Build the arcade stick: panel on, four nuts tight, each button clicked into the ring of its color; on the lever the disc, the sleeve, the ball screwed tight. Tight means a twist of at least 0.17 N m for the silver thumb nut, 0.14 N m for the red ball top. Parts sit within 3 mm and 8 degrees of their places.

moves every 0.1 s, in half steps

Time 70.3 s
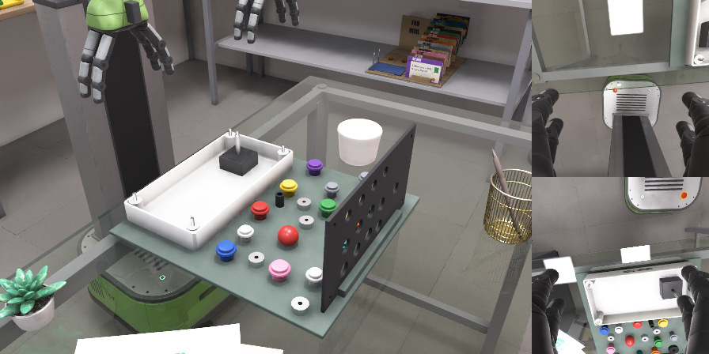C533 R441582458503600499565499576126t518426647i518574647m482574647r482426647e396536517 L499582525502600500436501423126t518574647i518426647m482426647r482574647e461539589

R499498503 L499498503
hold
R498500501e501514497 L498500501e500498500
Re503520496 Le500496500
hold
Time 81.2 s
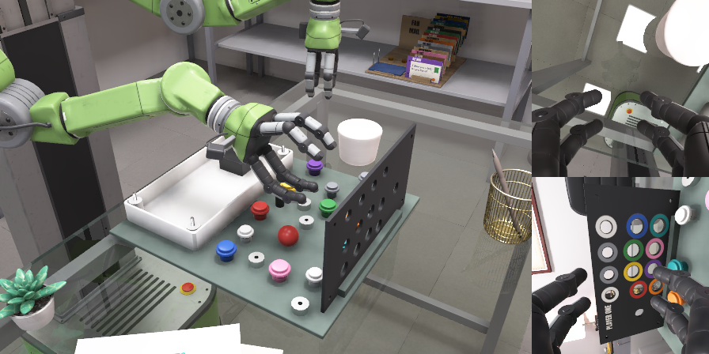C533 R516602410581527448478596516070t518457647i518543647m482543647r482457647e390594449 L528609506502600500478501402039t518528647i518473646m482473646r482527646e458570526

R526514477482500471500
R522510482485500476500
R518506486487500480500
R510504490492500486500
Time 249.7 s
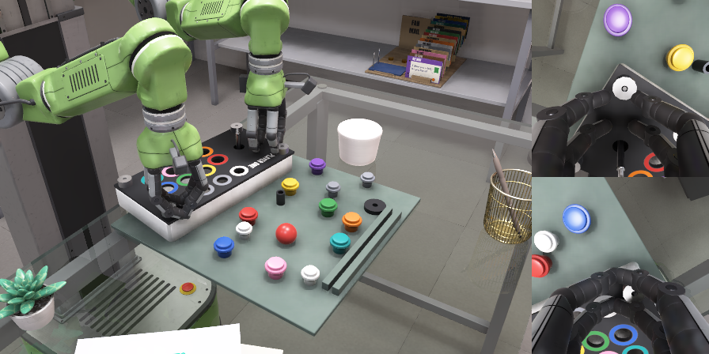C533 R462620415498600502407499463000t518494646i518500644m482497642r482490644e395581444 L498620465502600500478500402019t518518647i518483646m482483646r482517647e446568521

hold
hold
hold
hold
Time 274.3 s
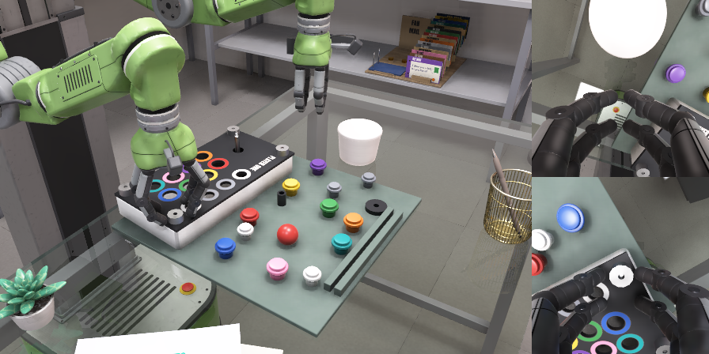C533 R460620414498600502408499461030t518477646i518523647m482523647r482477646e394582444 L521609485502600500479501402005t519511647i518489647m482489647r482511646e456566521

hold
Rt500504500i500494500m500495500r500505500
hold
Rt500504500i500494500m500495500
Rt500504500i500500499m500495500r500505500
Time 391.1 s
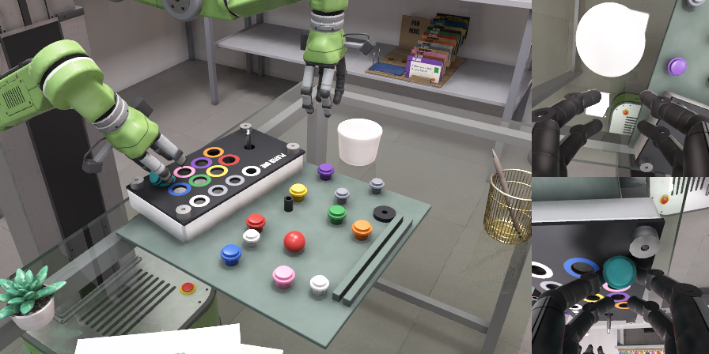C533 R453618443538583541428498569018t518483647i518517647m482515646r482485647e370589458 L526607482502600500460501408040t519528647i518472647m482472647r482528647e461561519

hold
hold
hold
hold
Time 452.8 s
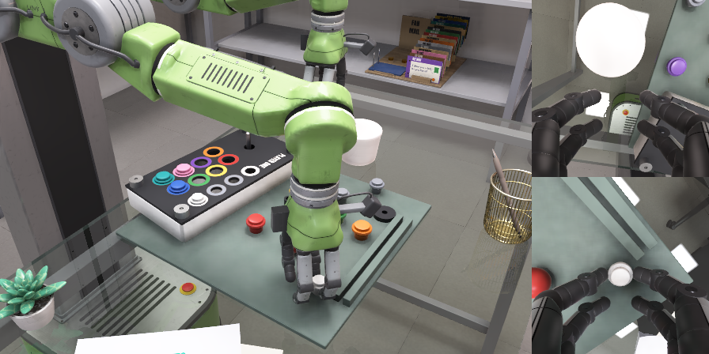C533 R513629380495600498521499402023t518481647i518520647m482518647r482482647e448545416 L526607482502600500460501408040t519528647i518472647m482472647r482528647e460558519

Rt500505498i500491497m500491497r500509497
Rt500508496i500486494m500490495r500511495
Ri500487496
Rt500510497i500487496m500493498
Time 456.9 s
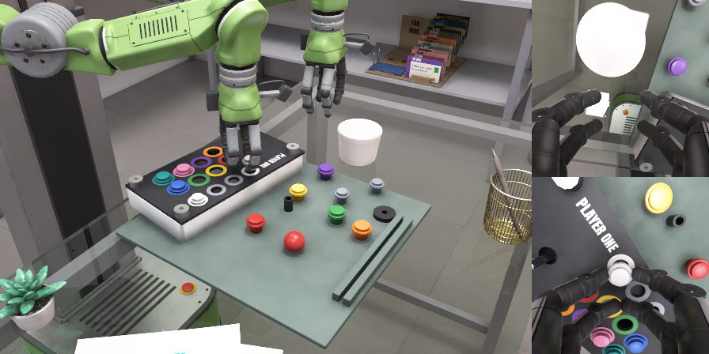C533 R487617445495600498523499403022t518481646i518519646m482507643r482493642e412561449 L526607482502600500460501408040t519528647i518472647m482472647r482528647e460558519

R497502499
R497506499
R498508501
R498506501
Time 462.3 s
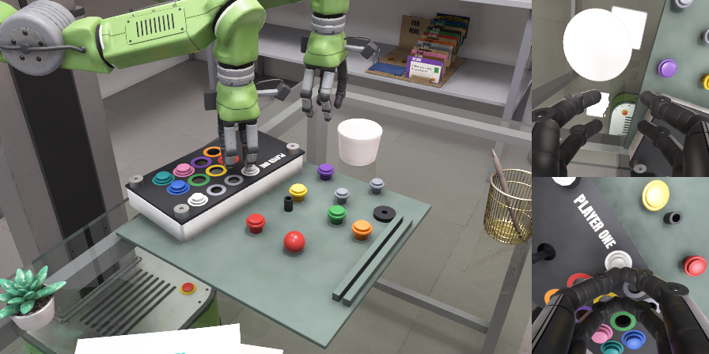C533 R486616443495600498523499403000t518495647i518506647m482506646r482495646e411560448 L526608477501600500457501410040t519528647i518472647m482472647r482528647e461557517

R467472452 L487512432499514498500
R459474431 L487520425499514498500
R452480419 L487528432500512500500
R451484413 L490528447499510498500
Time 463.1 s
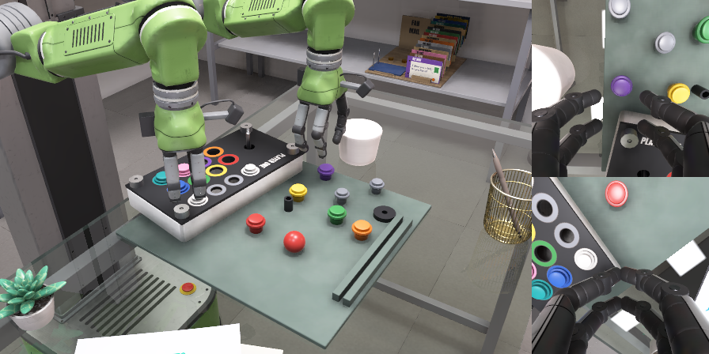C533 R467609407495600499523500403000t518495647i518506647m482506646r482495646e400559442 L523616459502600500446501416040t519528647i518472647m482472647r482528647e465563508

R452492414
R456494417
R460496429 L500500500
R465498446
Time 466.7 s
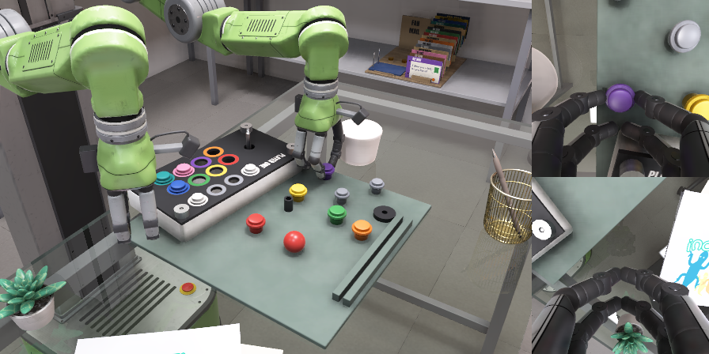C533 R456609386495600498523499403000t518495647i518506647m482506646r482495646e398560436 L522629459502600500446501416027t519521646i518478646m482491642r482508642e463569509

hold
L498496501
L498490501
L498482501
L499474503
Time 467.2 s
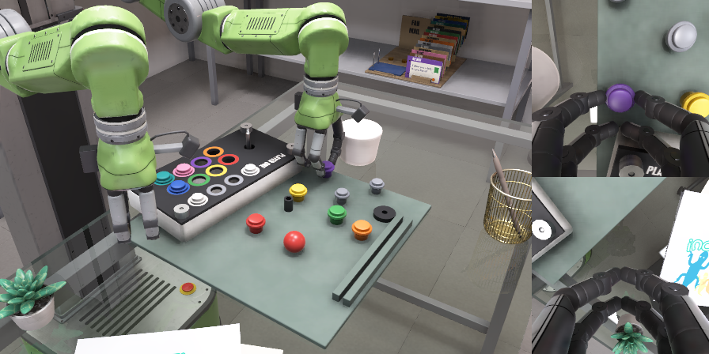C533 R456609386495600498523499403000t518495647i518506647m482506646r482495646e398560436 L522627459502600500446501416027t519521646i518478646m482491642r482508642e463569509

L496458502
L488442499501504502500
L472432499501510502500
L451430501500518500500
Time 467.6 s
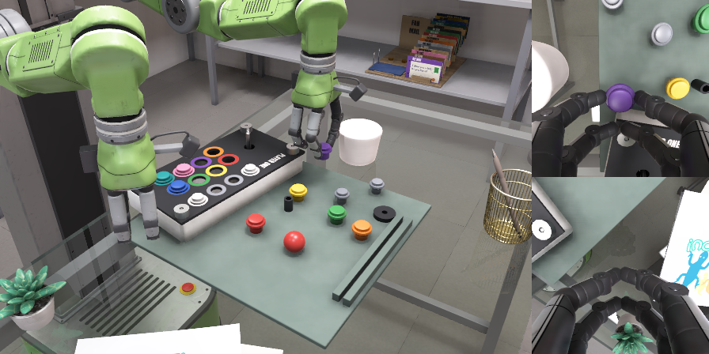C533 R456609386495600498523499403000t518495647i518506647m482506646r482495646e398560436 L519616459502600500443501418027t519521646i518478646m482491642r482508642e462564509

L428438502500528500500
L410452501501536502500e454488520
L401470501503538501500e451504524
L399488502503540501500e452510528
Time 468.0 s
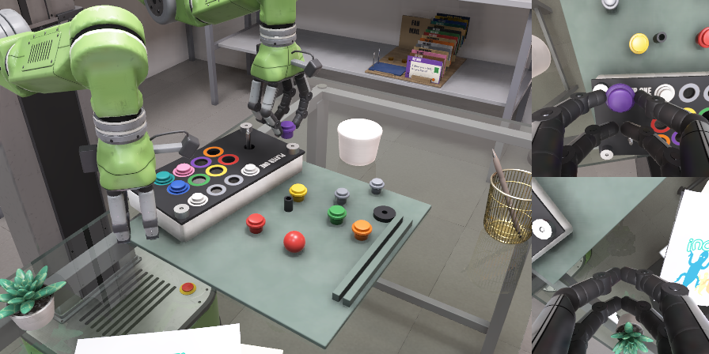C533 R455609386495600498523499403000t518495647i518506647m482506646r482495646e398560436 L501605459503600499425502434027t519521646i518478646m482491642r482508642e451562515

L401504501501540502500
L402514498502540504500
L403522497502540504500
L409530499501538502500
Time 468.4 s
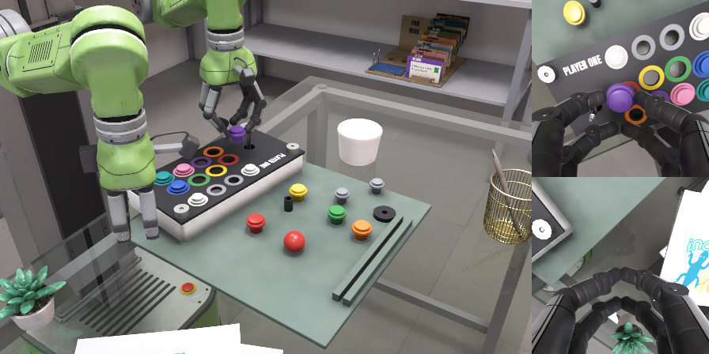C533 R456609386495600498523499403000t518495647i518506647m482506646r482495646e399560436 L480607458502600499409502460027t519521646i518478646m482491642r482508642e442564522

L421536501501532502500
L442534501499522503500
L462530502499512503500
L483524502
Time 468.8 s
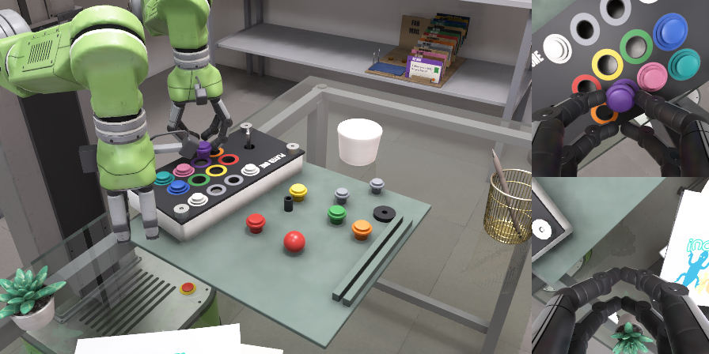C533 R456609386495600498523499403000t518495647i518506647m482506646r482495646e399560436 L467614458502600499403501476027t519521646i518478646m482491642r482508642e438568527

L494516501500502500500
hold
hold
L499500503
hold
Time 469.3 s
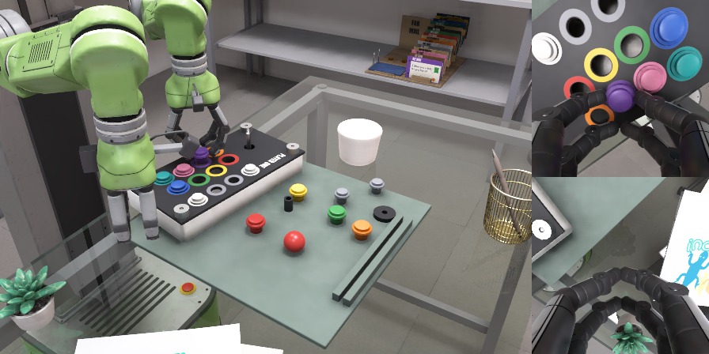C533 R456609386495600498523499403000t518495647i518506647m482506646r482495646e399560436 L466617458502600499403501477027t519521646i518478646m482491642r482508642e438569527

L499498503
L497494504
L497494504
hold
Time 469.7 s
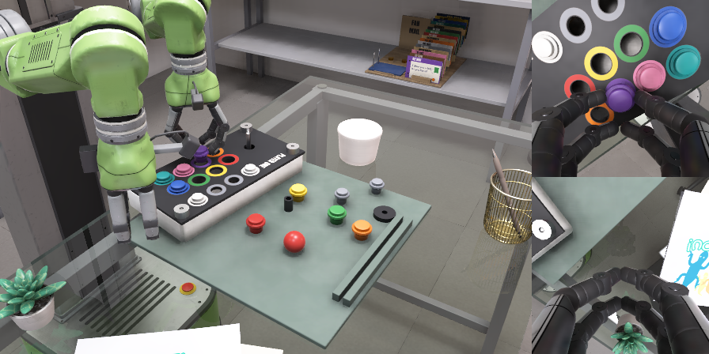C533 R456609386495600498523499403000t518495647i518506647m482506646r482495646e399560436 L466616458502600499403501477027t519521646i518478646m482491642r482508642e438569528

hold
L498502505
L498504508
L499504507
hold
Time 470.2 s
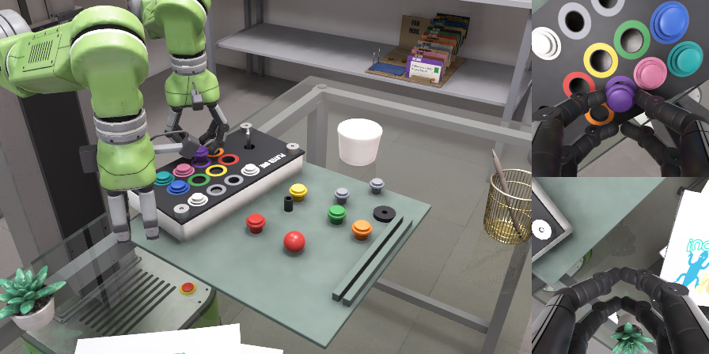C533 R456609386495600498523499403000t518495647i518506647m482506646r482495646e399560436 L466617459502600499403501477027t519521646i518478646m482491642r482508642e437569529

hold
hold
hold
L496500502
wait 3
L500500500
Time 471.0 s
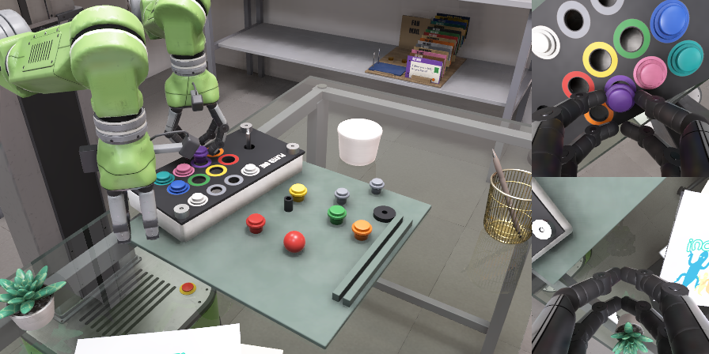C533 R456609386495600498523499403000t518495647i518506647m482506646r482495646e399560436 L466617459502600499403501477027t519521646i518478646m482491642r482508642e437570529

L500502500
L498506501
L498508501
hold
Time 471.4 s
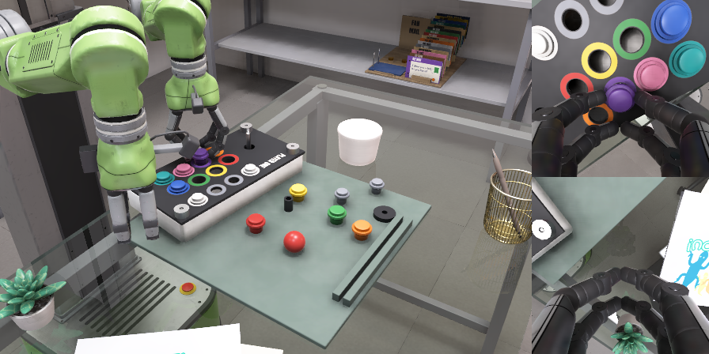C533 R456609386495600498523499403000t518495647i518506647m482506646r482495646e399560436 L466618459502600499403501477027t519521646i518478646m482491642r482508642e437570529

hold
Lt500490497i500514496m500501500r500499500
hold
L499500503
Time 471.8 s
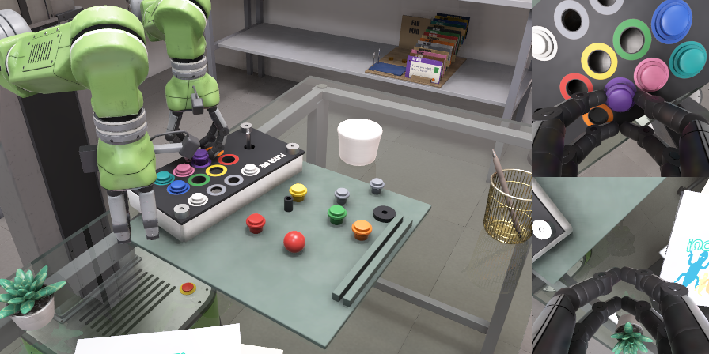C533 R456609386495600498523499403000t518496647i518506647m482506646r482495646e399560436 L466618459502600499403501477026t519521646i518478646m482492642r482508642e437570529

L499504503
L497508504t500492498i500512497
Lt500497499i500504499
Rr500512494 Lt500502500i500498500m500498500r500502500
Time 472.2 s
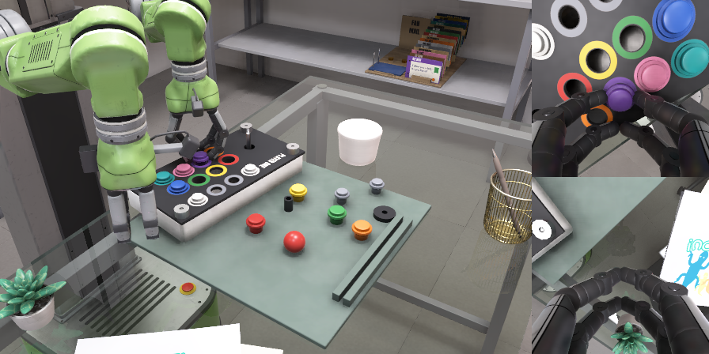C533 R456609386495600498523499403000t518496647i518505647m482506646r482496646e399560436 L466620459502600499403501477026t519520647i518478647m482492642r482507642e437571529

Lt500503500i500497500m500497501r500503501
Lt500503500i500497500m500496501r500504501
Lt500503500i500497500m500496501r500504501
Lt500505500i500495500m500490501r500510501
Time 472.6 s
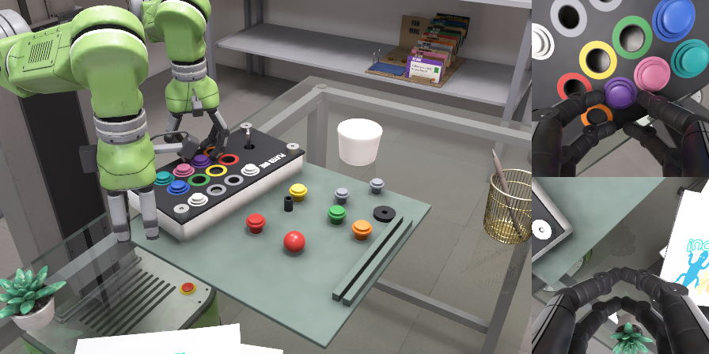C533 R456609386495600498523499403000t518496647i518506647m482506646r482495646e399560436 L466620459502600499403501477034t519525647i518474647m482488643r482512643e437571529

Lt500503500i500497500m500488502r500512502
Li500499500m500489503r500512503
Li500501500m500492502r500508502
Lr500505502
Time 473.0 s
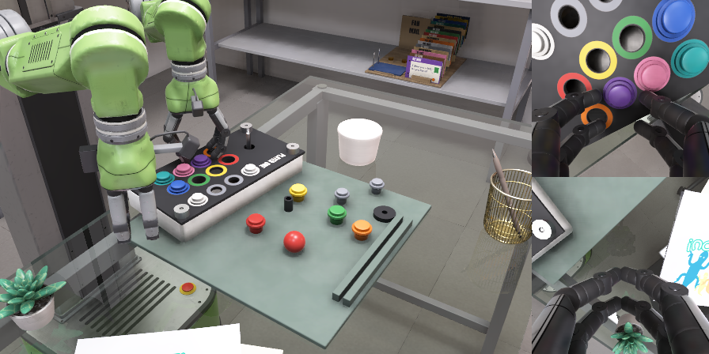C533 R456609386495600498523499403000t518496647i518506647m482506646r482495646e399560436 L466620459502600499403501477038t519527647i518473647m482475646r482524646e437571529

L501490502m500497501
L501484502t500497500i500503500m500502501r500498501
L501486502t500491500i500509500m500508501r500492500
L501492502t500488500i500512500m500512500r500487500
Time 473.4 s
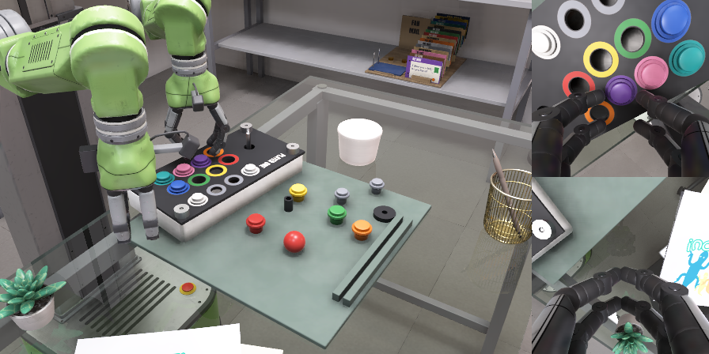C533 R456609386495600498523499403000t518496647i518506647m482506646r482495646e399560436 L466617459502600499403501477028t519521647i518478647m482478647r482521647e437570529

Lt500496499i500503499m500503499r500497499
Lt500495498i500508497m500508497r500491497
Lt500498500i500503500m500503500r500497500
L498498501t500497501r500496501
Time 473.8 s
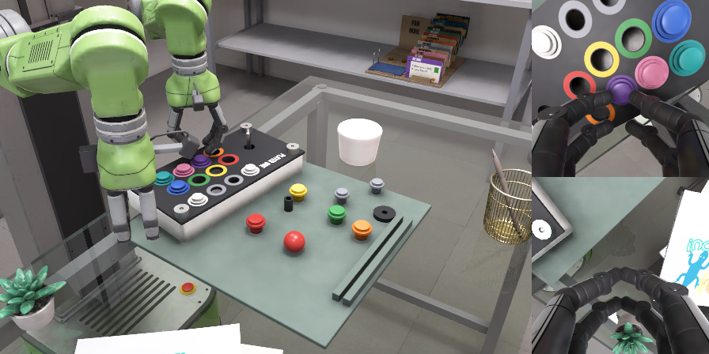C533 R456609386495600498523499403000t518496647i518506647m482506646r482495646e399560436 L466617459502600499403501477014t519515646i518485646m482485646r482514646e437570529

Lt500497501i500502501m500502501r500498501
Lt500496500i500504500m500504500r500495500
Lt500495500i500505500m500505500r500495500
Lt500495500i500504500m500504500r500495500
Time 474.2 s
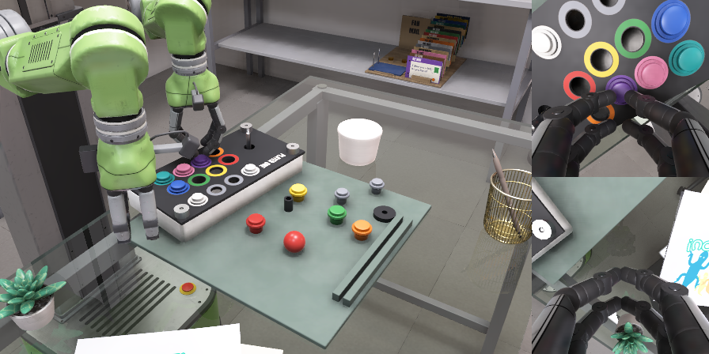C533 R456609386495600498523499403000t518496647i518506647m482506646r482495646e399560436 L466617459502600499403501477006t519511647i518489646m482489646r482509647e437569529

Lt500495500i500505500m500504500r500495500
Lt500495500i500505500m500505500r500495500
Lt500496500i500505500
L501504502t500499499i500501499m500502499r500498499
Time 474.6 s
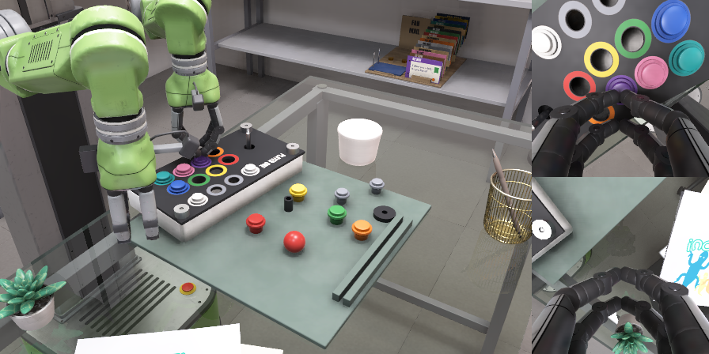C533 R456609386495600498523499403000t518496647i518506647m482506646r482495646e399560436 L466617459502600499403501477000t519506647i518492647m482492647r482506647e437569529

L501508502t500495498i500507497m500507497r500491496
L499510503t500491496i500512494m500512494r500487493
L499512503t500490496i500514494m500515494r500485493
hold
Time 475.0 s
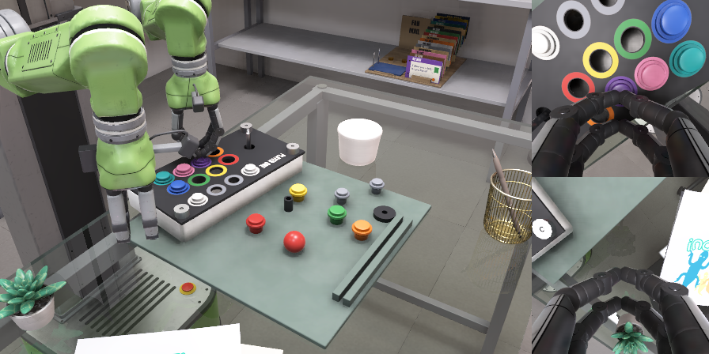C533 R455609386495600498523499403000t518496647i518506647m482506646r482495646e399560436 L466618459502600498403501477000t519505646i518493646m482493646r482504646e437570529

Lm500514494
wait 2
L502502504
L505494502
L519486492500494500500t500494497i500509496m500509495r500490495
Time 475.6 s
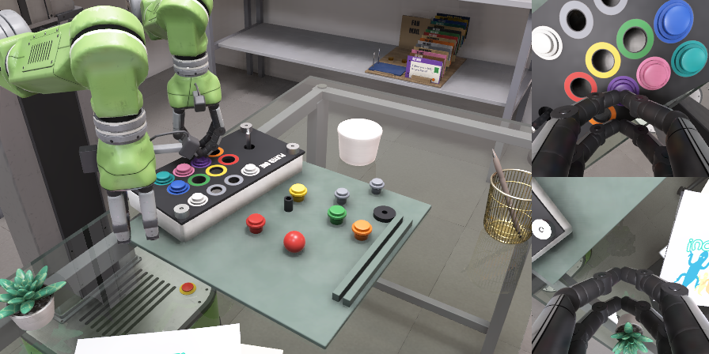C533 R456609386495600498523499403000t518496647i518506647m482506646r482495646e399560436 L467617459501600498403501477000t519505646i518494646m482494647r482505647e437570529

L535484481500486500500t500500499i500503499m500503498r500498498
L552488470500480500500t500507500i500495500m500495500r500507500
L567490460500474500500t500503500i500497500m500498500r500504500
L578492451500470500500t500507500i500492500m500493500r500508500
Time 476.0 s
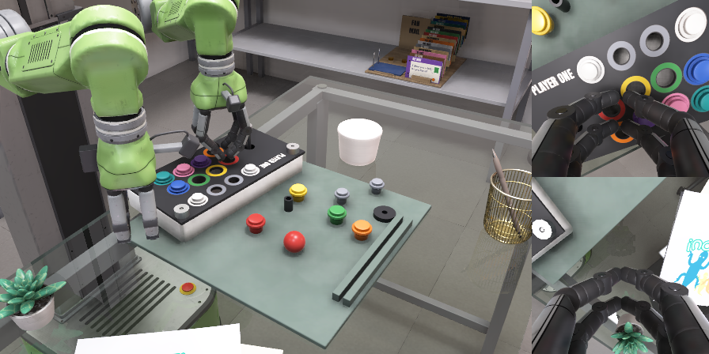C533 R456609386495600498523499403000t518496647i518506647m482506646r482495646e399560436 L480615451501600499408500461003t519509646i518491646m482491646r482509646e443568519

L584492446499470498500t500503500i500496500m500497500r500504500
L587494447499468498500t500508500i500492500m500492500r500508500
L586496452499468498500t500503500i500497500m500497500r500503500
L584498453498468496500t500507500i500493500m500492500r500508500
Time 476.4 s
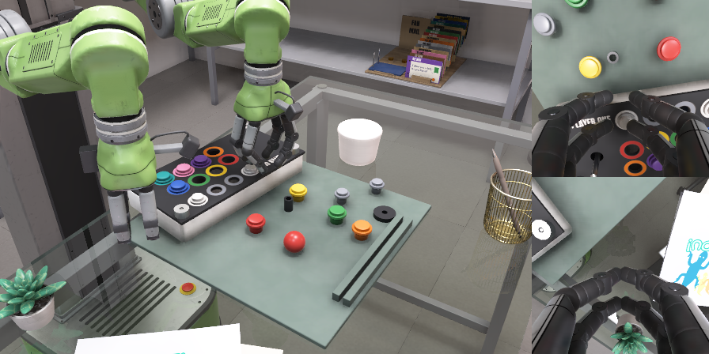C533 R456609386495600498523499403000t518496647i518506647m482506646r482495646e399560436 L499614440501600500420501440016t519516646i518484646m482485646r482515646e455566503

L585502450498468496500t500503500i500497500m500496500r500504500
L583502451496468497500t500508500i500492500m500492500r500508500
L579502453496470497500t500503500i500497500m500497500r500503500
L565502461498476496500t500507500i500493500m500493500r500507500
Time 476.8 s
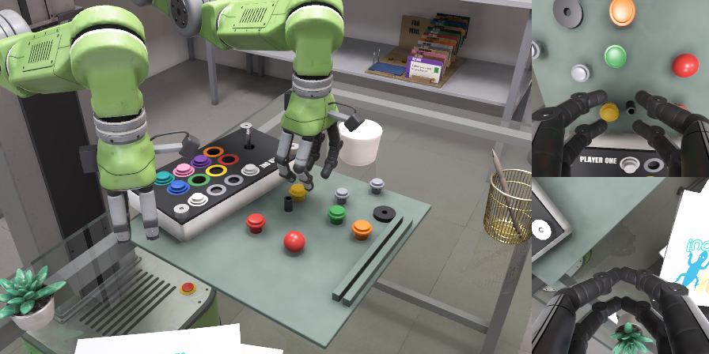C533 R456609386495600498523499403000t518496647i518506647m482506646r482495646e398560436 L517615429501600501436501423029t519523646i518478646m482478646r482522646e469561490

L549502469498480496500t500503500i500496500m500497500r500503500
L532502483496486497500t500504500i500495500m500495500r500505500
L518502491497492499500
L507502496
